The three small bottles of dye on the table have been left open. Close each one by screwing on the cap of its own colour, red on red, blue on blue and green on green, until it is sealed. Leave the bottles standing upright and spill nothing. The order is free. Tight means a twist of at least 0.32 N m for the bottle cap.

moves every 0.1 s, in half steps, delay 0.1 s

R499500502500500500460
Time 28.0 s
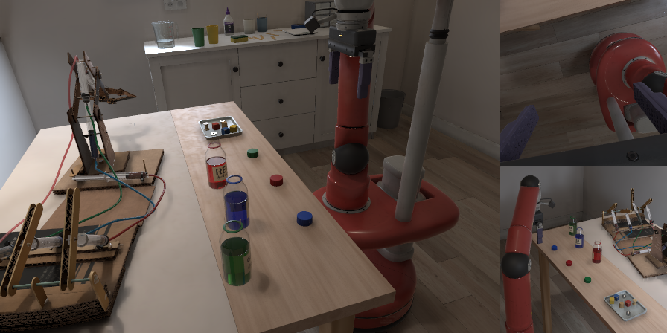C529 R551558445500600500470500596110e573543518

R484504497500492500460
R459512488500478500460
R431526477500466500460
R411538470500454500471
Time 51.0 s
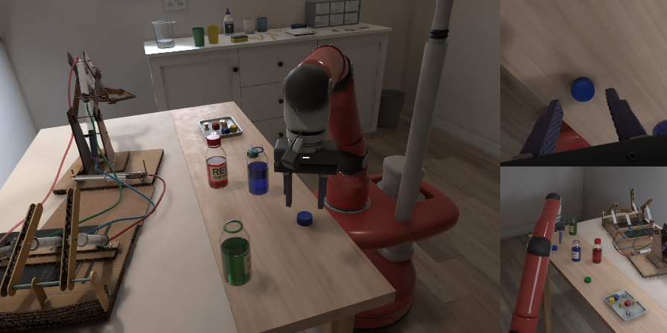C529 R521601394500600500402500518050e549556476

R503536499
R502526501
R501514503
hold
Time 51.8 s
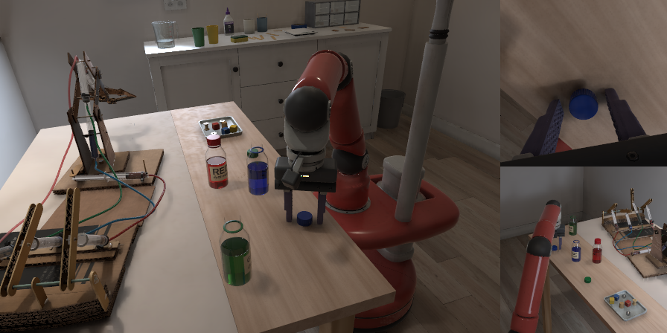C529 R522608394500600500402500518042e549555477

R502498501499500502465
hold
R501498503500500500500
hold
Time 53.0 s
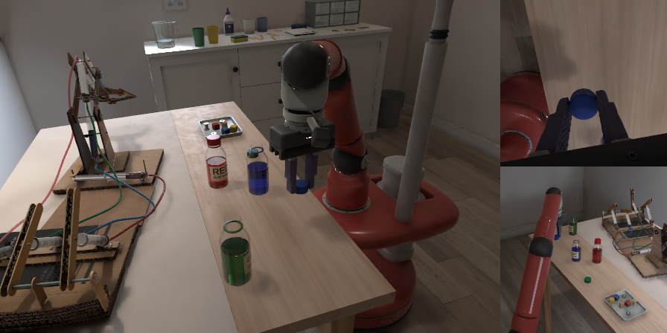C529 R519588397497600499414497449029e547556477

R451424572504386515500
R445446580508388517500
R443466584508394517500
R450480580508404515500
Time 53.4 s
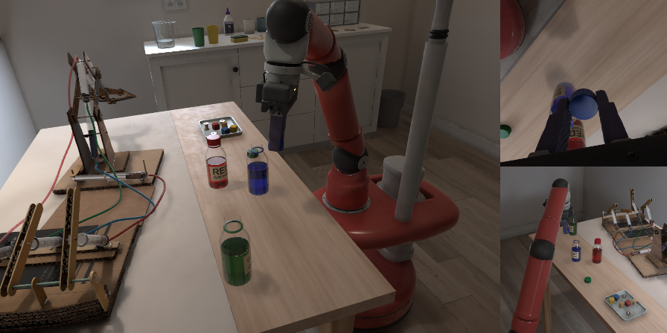C529 R507574413488599495483493402029e547552486

R462496562509422513500
R476510542508444510500
R488510521504470506500
hold
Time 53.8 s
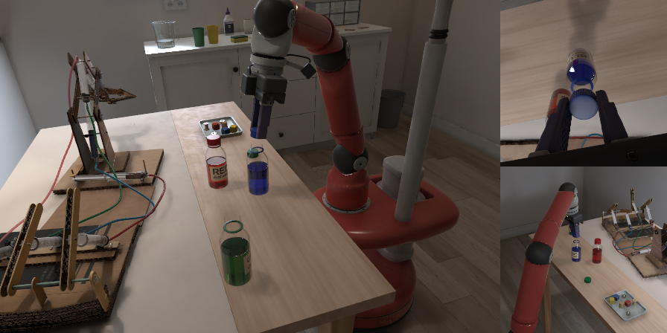C529 R500574425482598494534500406029e551548498

R501498503500498500500
hold
hold
R504506502
R504514500
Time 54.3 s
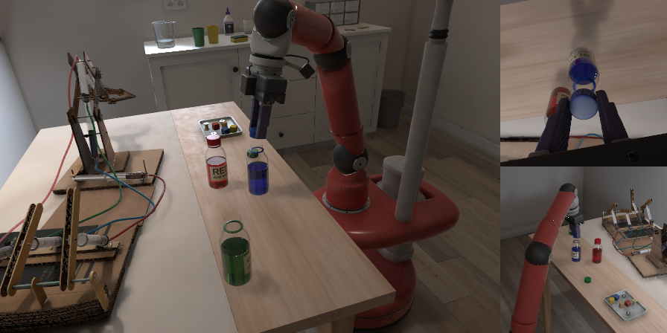C529 R500574425482598493536500407029e552547499

R503512499
R500508500
R497504501
R497504501
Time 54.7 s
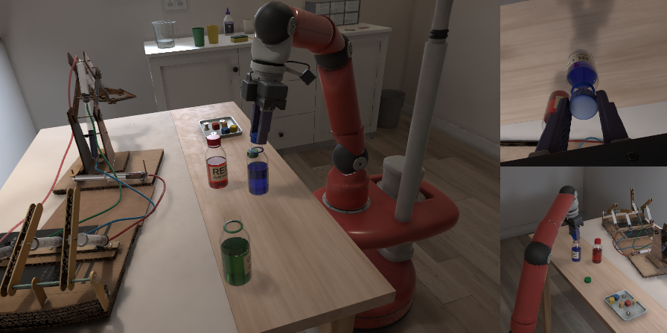C529 R500577424482598493536500407029e553547499

R500506500
R502506501501500498500
R502504501504500491500
R501502503507500481500
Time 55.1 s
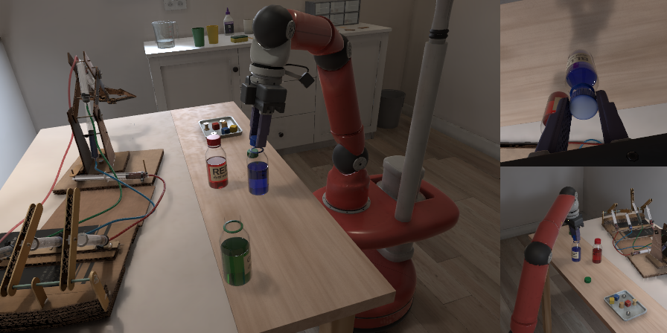C529 R500579424484598494536500407029e552547499

R499502502508500477500
R501502503508500477500
R502500501
R502498501502500496500
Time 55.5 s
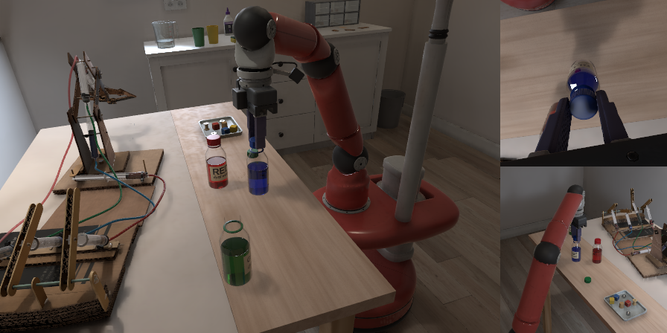C529 R499579424499600500536500407029e543551494

hold
hold
R499506502
R499512502498506499500
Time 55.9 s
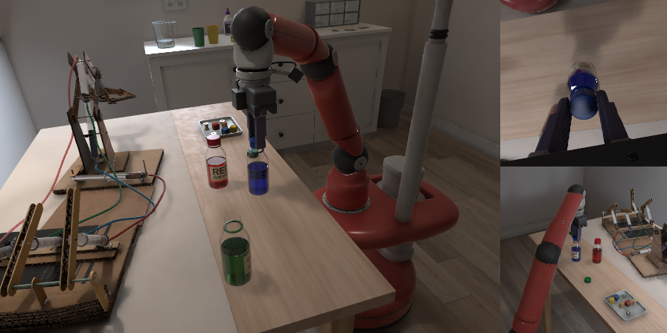C529 R499579424500600500536500407029e542552493

R500512500498532499500
R500514500500564500500
R500516500501592498500
R500518500501610498500
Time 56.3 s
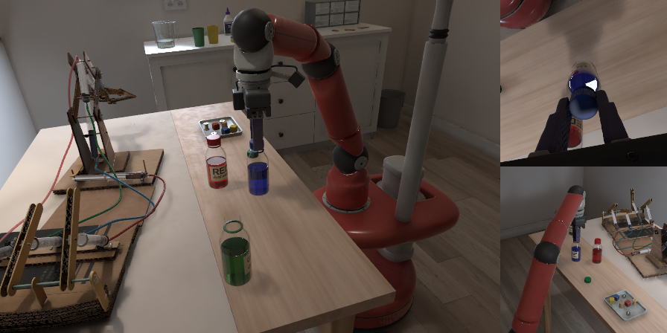C529 R499580424499600500503500400029e543551493

R500518500500618500500
R498518499500618500500
R498518499499618497500
R496518498499618497500
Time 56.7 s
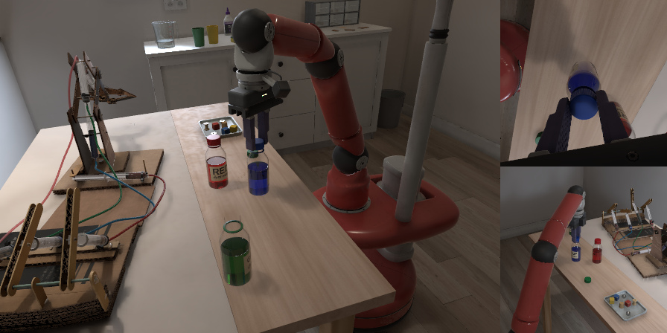C529 R499580424500600500425500433029e545551492

R496518498500618500500
R497520501500620500500
R497520501500620500500
R496520500500618500500
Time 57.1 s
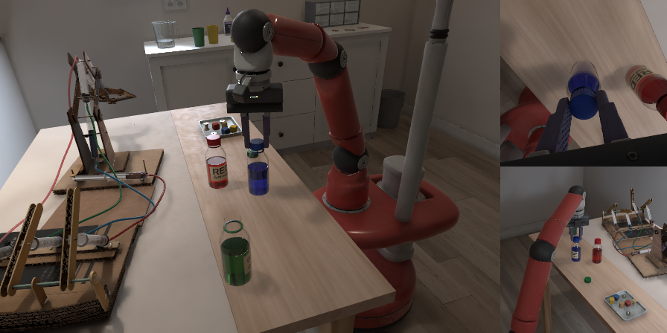C529 R499580424500600500401500516029e547551490

R496520500500618500500
R496518500500620500500
R497518501500618500500
R497518501500618500500
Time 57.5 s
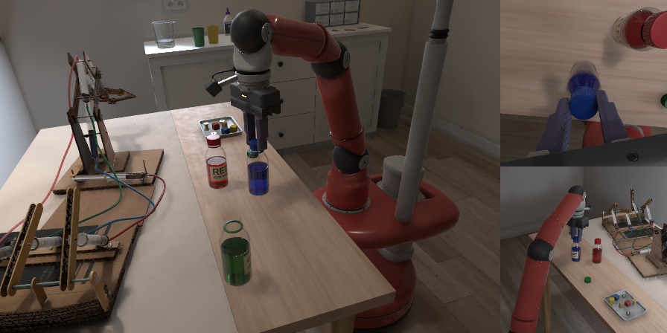C529 R499581423500600500450500587029e549551489

R497518501500620500500
R497518501501618498500
R497518501502606501500
R497516501502588501500
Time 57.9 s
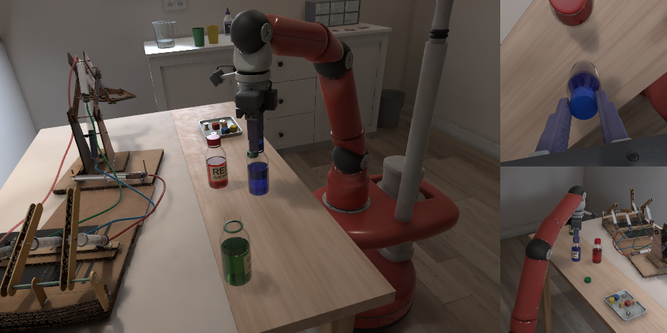C529 R499581424500600499535500594029e551550488

R497510503500554500500
R498502504500520500514
hold
R501498503
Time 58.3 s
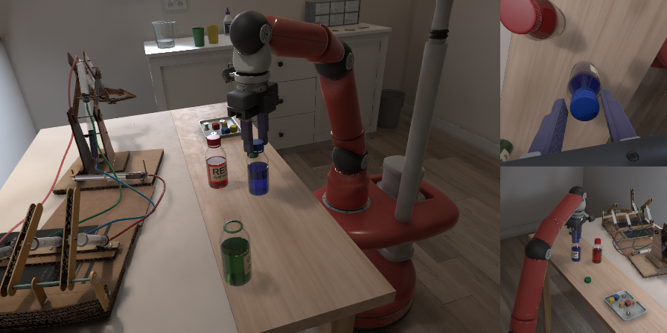C529 R499581424500600500563500578043e551550488

hold
R503494503500500500500
R503480503
R502466501
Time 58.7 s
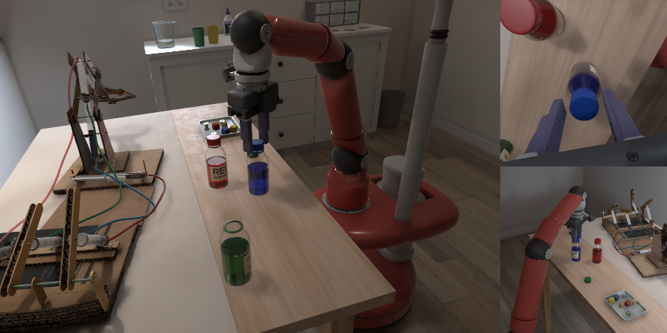C529 R499580424500600500563500578043e551550488

R502474501
R501488503500500500472
R501498503
R501506503
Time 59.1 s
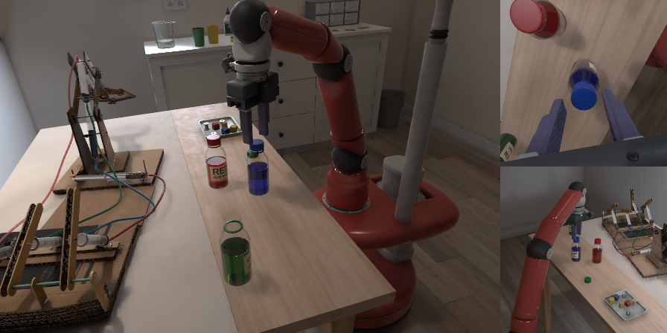C529 R499576424500600500563500578035e550551486

R501514503
R501518503
R500522500500504500500
R499532497501510498500
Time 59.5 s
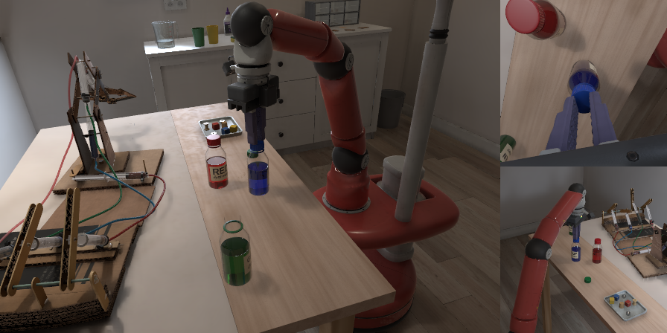C529 R499578424499600499563501577015e551551487

R497540497501522498500
R495544496503536499500
R495546496503550497500
R495548496503562495500
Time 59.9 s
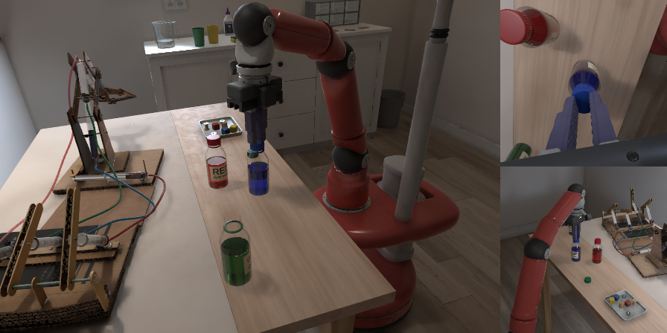C529 R499578424498600499578502563015e551550487

R495548496503566495500
R495548496503564497500
R495548496503558497500
R496548494502548496500
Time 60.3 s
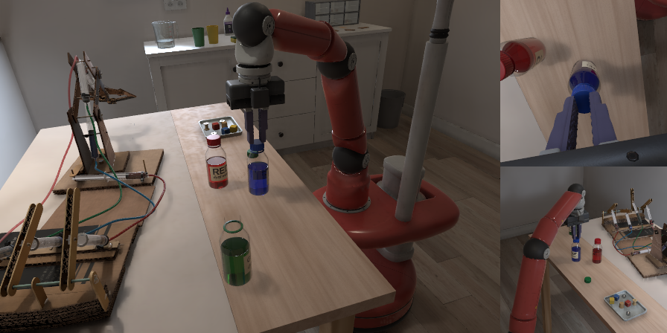C529 R499578424498600499598502521015e552550486

R494548493502530496500
hold
hold
R496534494
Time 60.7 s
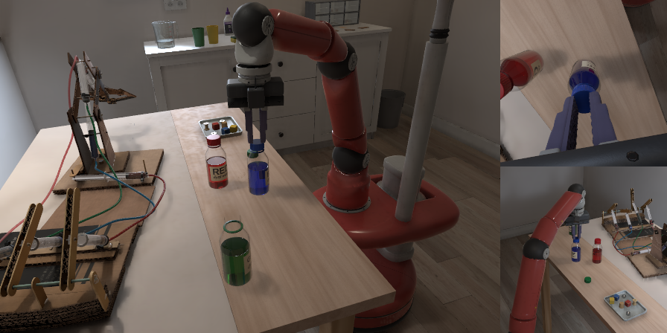C529 R499578424499600499600501505015e552551486

R498520495
R499500497
R501484498500498500540
R501476489500476500540
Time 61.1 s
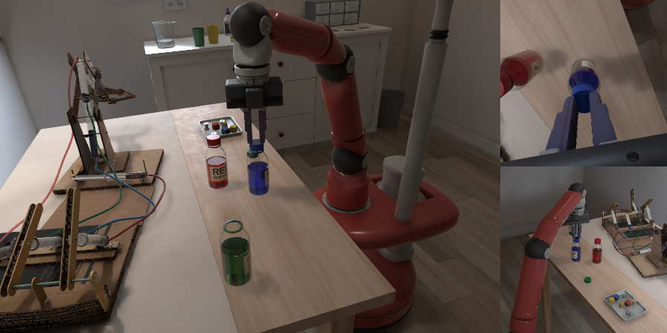C529 R499577423500600500600500504015e551551485

R500478476497450501540
R500490453494426504536
R501494441490410508500
R498496433486402516500
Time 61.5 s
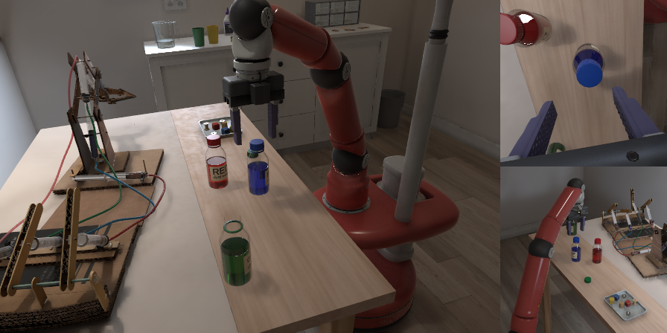C529 R499574416499600497589503546071e548554480

R494496431484402521500
R495498429484402526500
R495498429486404531500
R497498430488404534500
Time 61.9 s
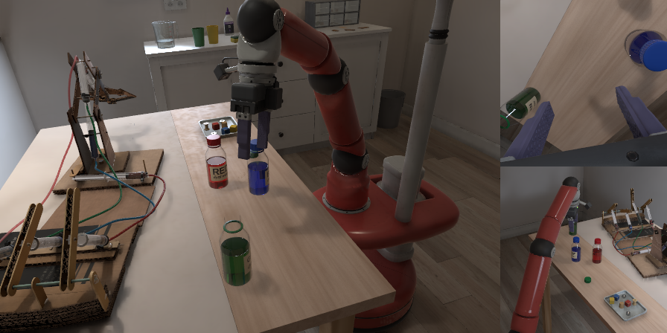C529 R497573400489598482532521592072e546557476

R498496428491406538500
R499496427493408543500
R499496427494410546500
R498496433498416547500
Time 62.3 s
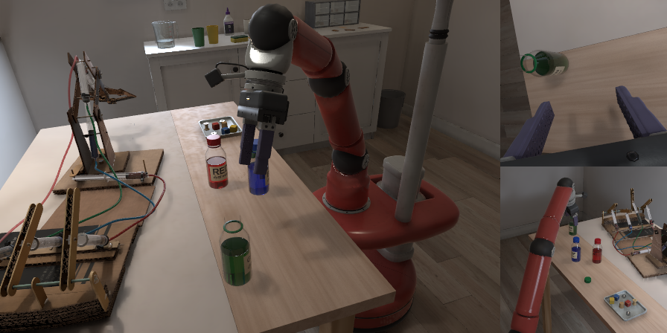C529 R497573383480591465458524587072e546558473

R497498444499426546500
R499502455500442538500e493502501
R498504471500458529500e492502503
R498504486500478515500
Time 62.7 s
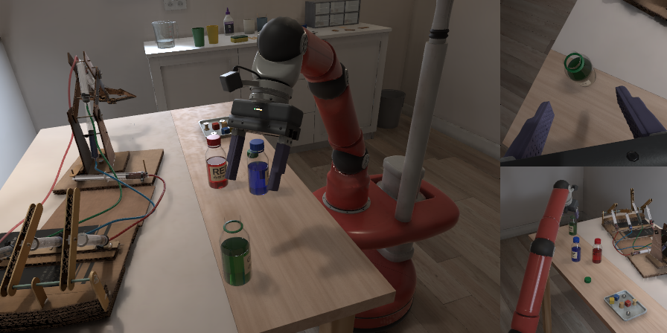C529 R496573371474584453416504554072e545559472

R501500498499494506500
hold
R503498503500500500500
hold
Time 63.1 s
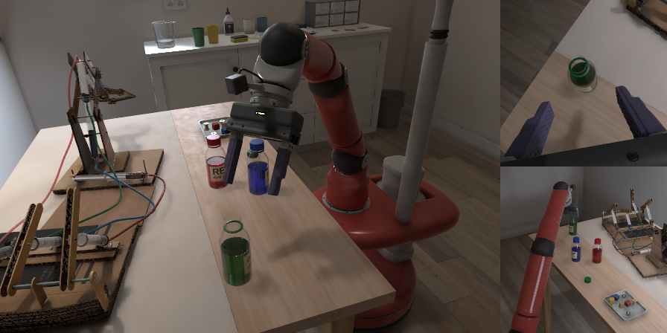C529 R496574370473583451413500549072e545559473

R500502500
R496514494
R492530485
R485552471
R481568460
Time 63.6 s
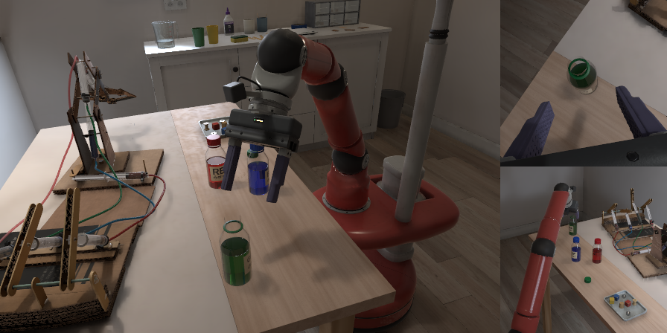C529 R495577368473583451413500549072e544560472

R479570459
R481558465
R486540478
R492524488
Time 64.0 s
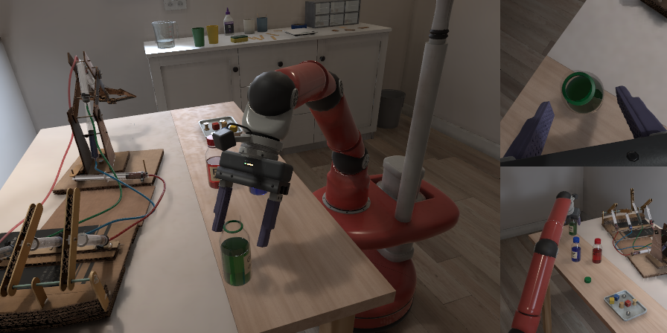C529 R490592359473583452413500549072e540565466

R497508497
hold
R501498503
R501498503500500500460
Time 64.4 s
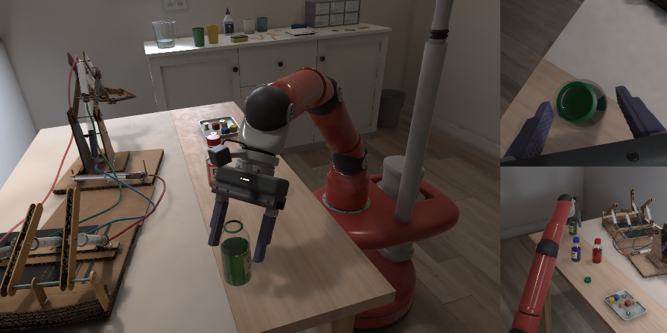C529 R489595357473583452413500549072e540566464

R501498503500500500460
R501498503500500500460
R501496503498500499460
R501496503498500499490
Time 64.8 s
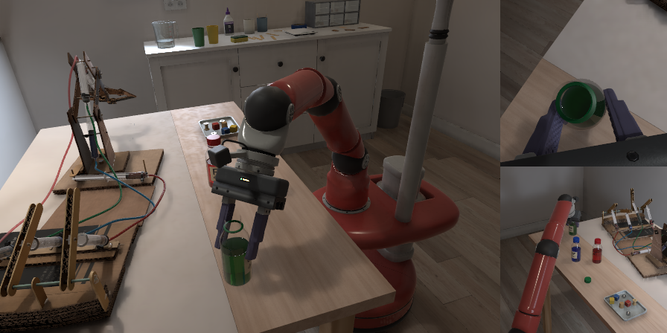C529 R489596357473583452413500549046e539567464

R501496503499500502490
R501498503499500502490
R503498503500500500500
hold
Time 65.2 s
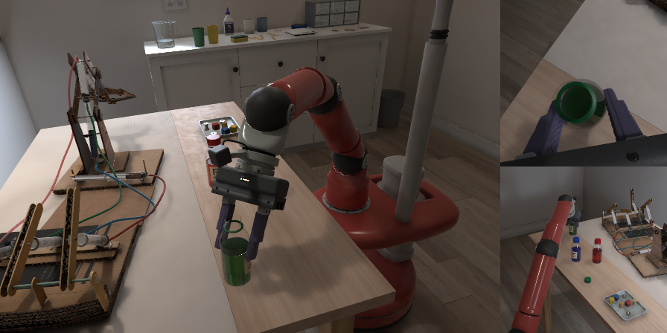C529 R489596357473583451413500549046e540566465

hold
hold
hold
R501494503
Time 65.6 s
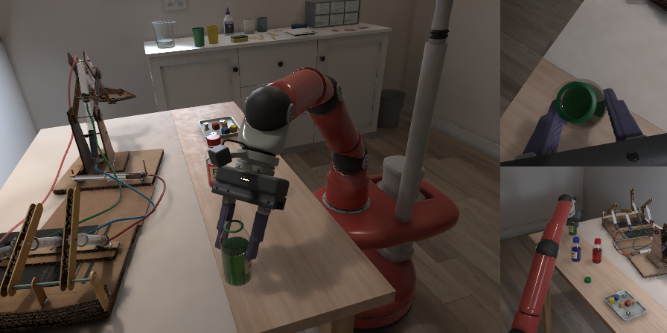C529 R489596358473583451413500549046e540566465

R503490503
R506490511
R512492521
R520496538
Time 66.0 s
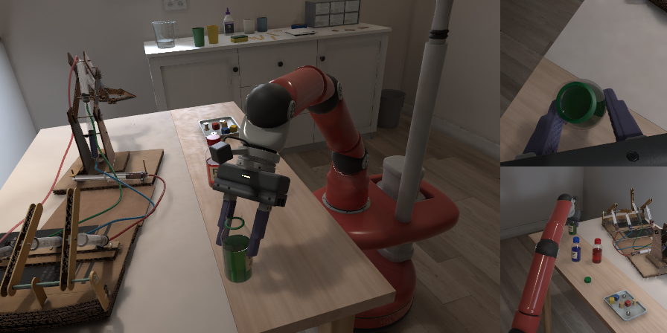C529 R490594359473583451413500549046e540565465

R527498552
R532498563
R538498570
R542498572
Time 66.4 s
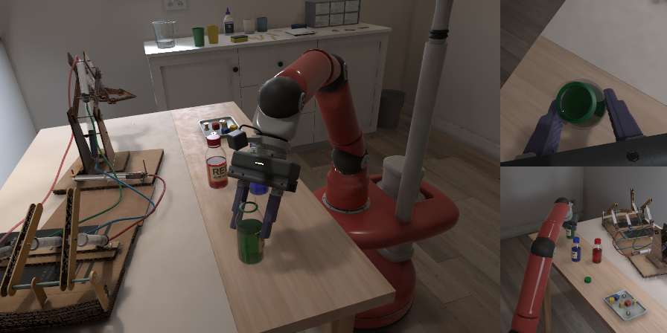C529 R496595370473583451413500549046e545556477

R542498572
R539498573
R538498575
R538498575
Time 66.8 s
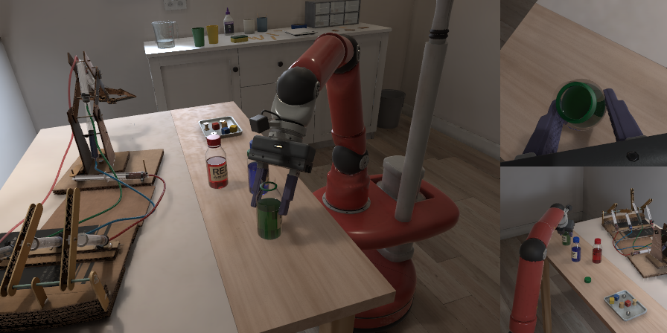C529 R504595386473583451413500549046e556548492

R537496572
R535496562
R530498554
R523500541
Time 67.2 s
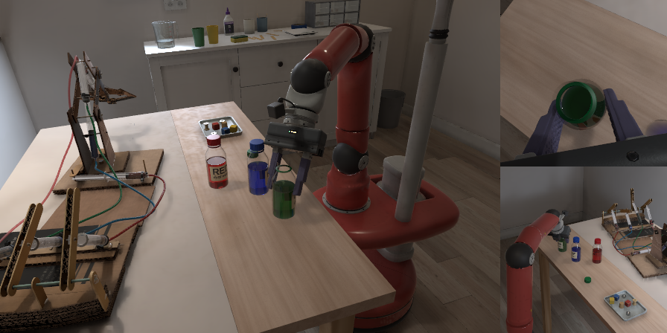C529 R512595400473583451413500549046e569544505

R515502529
R508504515
R503504503
hold
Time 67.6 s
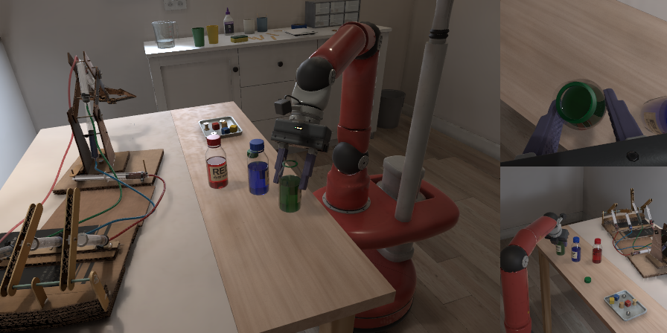C529 R515595405473583451413500549046e575543509

hold
R499502502500500500520
hold
hold
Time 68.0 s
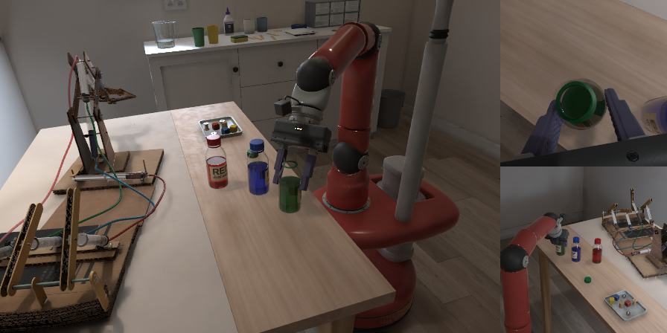C529 R515596405473583452413500549055e575543509

hold
hold
hold
R511468518
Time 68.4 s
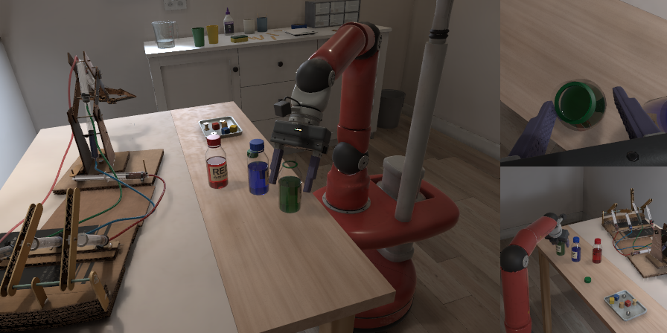C529 R515596405473583452413500549066e575543509

R521434536
R529410551
R527406556500500500485
R510428555509500495500
